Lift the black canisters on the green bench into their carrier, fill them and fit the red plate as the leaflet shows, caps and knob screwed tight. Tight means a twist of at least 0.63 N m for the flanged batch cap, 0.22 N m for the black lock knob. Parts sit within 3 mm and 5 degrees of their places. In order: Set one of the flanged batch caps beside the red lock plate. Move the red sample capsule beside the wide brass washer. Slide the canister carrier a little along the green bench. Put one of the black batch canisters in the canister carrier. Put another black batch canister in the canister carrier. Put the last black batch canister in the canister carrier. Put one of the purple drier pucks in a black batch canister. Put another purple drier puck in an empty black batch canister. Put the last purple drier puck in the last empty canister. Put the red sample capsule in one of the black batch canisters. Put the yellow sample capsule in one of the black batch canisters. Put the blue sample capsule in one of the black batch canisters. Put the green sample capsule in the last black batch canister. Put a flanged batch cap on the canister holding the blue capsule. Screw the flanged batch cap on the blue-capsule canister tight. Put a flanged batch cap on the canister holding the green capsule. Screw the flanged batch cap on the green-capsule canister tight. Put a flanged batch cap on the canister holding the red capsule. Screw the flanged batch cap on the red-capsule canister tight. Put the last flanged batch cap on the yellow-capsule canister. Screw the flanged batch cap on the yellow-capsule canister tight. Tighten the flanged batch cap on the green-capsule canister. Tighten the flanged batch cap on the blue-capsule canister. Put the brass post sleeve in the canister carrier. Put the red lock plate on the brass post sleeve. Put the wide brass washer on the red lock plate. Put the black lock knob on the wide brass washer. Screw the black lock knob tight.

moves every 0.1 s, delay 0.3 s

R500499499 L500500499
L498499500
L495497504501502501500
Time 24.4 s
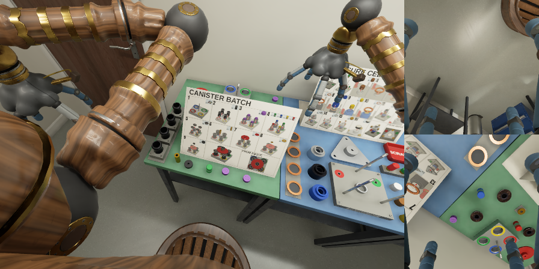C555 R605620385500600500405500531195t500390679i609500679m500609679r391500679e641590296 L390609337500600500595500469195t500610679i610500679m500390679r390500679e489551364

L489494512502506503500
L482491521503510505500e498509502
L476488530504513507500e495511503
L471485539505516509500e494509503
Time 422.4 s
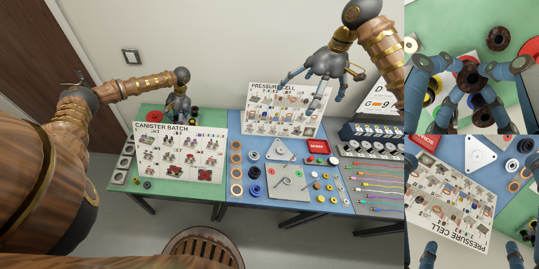C555 R605619386500600500405500531195t500390679i609500679m500609679r391500679e641590297 L462695418481598495406480471036t500527676i533501678m500471676r467501678e397604356

hold
L494522496499502498500
L494522496499509498500e498505497
L494522497499516498500
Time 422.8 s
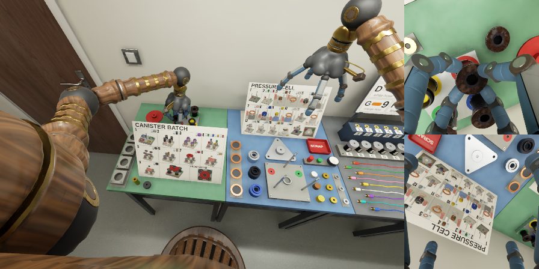C555 R605620386500600500405500531195t500390679i609500679m500609679r391500679e640590297 L462695418480598495406480471036t500526675i533500678m500470676r467500678e397604356

L494522498499519498500
L494521498499521497500
L494521499499521497500
L495521500499520497500t500484493
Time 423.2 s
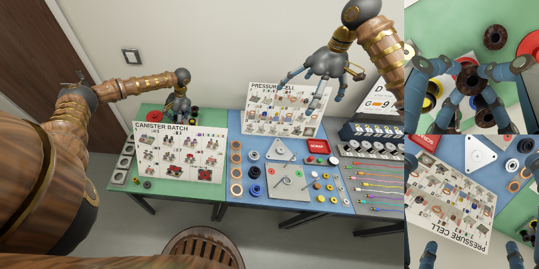C555 R605619386500600500405500531195t500390679i609500679m500609679r391500679e640590298 L461695418479598498403479486036t500525674i530495677m495470676r465503678e396602357

L495521500498516497500
L495521500498512497500
L495521500498510497500
L495521500498509496500e496505496
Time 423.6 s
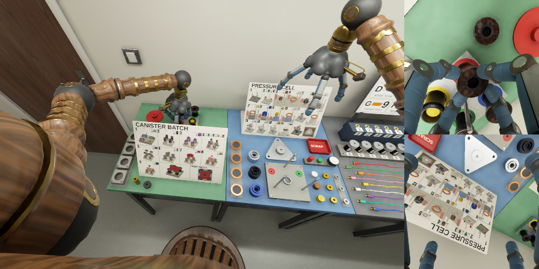C555 R605619386500600500405500531195t500390679i609500679m500609679r391500679e640589298 L461695418478598504403478512036t500524673i527490676m489469676r464507679e395600357

L495520500498509496500
L496520500498510497500
L496520500498510497500
L496520500497510496500
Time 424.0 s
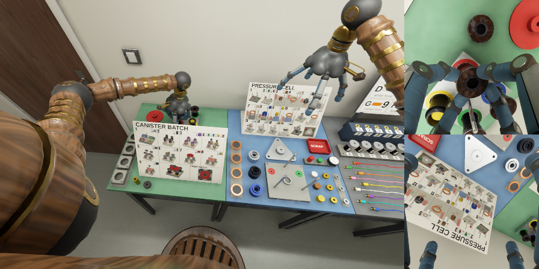C555 R605619386500600500405500531195t500390679i609500679m500609679r391500679e640589298 L461695418479597506405478521035t500524673i526487675m486469676r465509678e393598357

L496520500497510496500
L496520499498510497500
L497520499497510497500
L497520500497511496500
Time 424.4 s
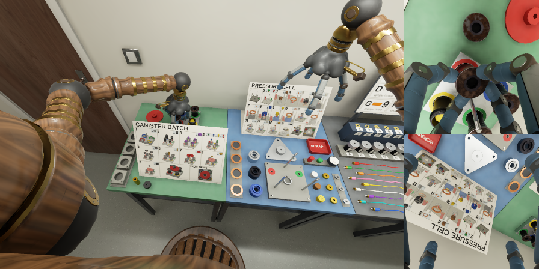C555 R605619386500600500405500531195t500390679i609500679m500609679r391500679e641589298 L461696418479597508408478531034t500523672i526485675m485469676r466509678e393597357

L497520500497516496500
L497520501497520497500t500486495i476517486
L498520500497517497500
L498519499497513496500
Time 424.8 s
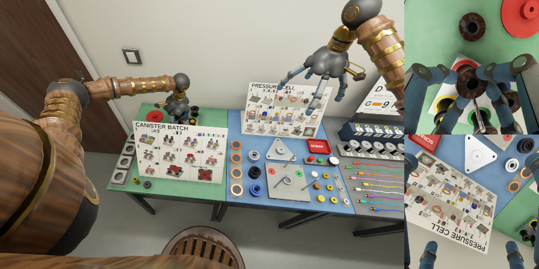C555 R605619386500600500405500531195t500390679i609500679m500609679r391500679e641589298 L461696418480597511412477541034t500523672i524482674m482469675r466511678e391596356

L498519499496511496500
L498519499496511497500
L499519499497511497500
L499519499496511497500
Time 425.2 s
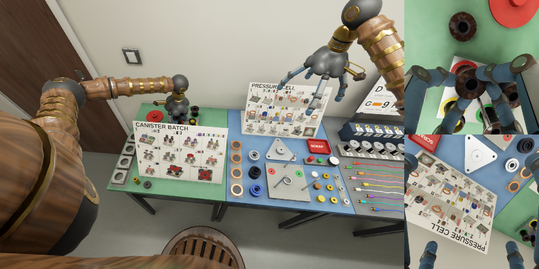C555 R605619386500600500405500531195t500390679i609500679m500609679r391500679e641589298 L461696419482597514420477556032t500522671i522478673m479470675r469514677e390595356

L499519499496511497500e499504498
L499519499496512497500
L499519498496512497500
L499519498496511496500
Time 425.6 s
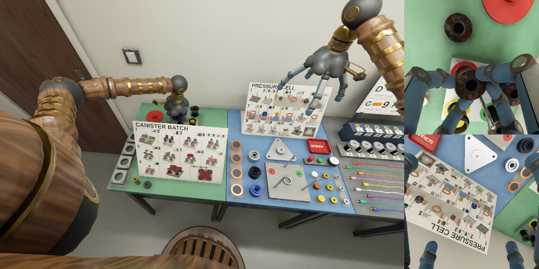C555 R605619386500600500405500531195t500390679i609500679m500609679r391500679e641589298 L461696419482597515426477563031t500521670i521476672m478470674r470515677e389593356

L500519498496511497500
L500519498496511497500
hold
L499519497
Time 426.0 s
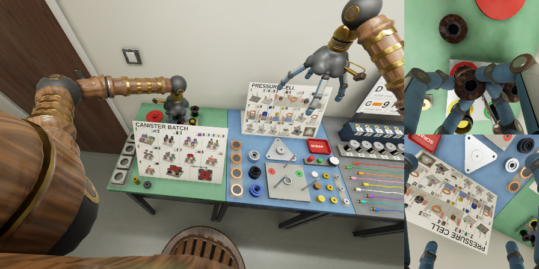C555 R605619386500600500405500531195t500390679i609500679m500609679r391500679e641589298 L461696419484597517432477570030t500521670i520474671m477471674r471516676e388592355

hold
hold
L503512496495497497500
L506506495495489497500
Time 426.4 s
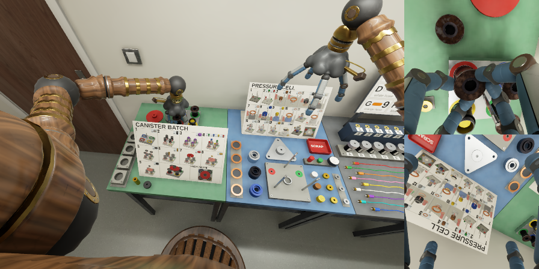C555 R605619386500600500405500531195t500390679i609500679m500609679r391500679e641589298 L461696420485597518435476573030t500521670i520474671m476471674r472516676e388592355

L508500494496487497500
L509495494497488497500t500490496i479514489m511525487r521492488
L506495494496493498500t500494497i490502496m501507497r502496501
Lt500497497i496496497m496498500r494501503
